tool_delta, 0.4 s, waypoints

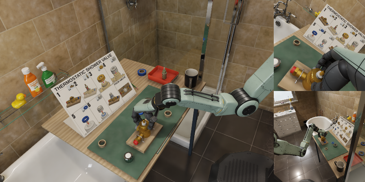R -29 766 651, -1 100 -1, -78 0 62, 41, tips 20 27 149, 31 88 150, 8 88 150, -14 52 68. Camera 1691, -6 65 76, 100 9 0

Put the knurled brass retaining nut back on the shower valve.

R502500502499499566485t501516497i499492499m500491498r500500500
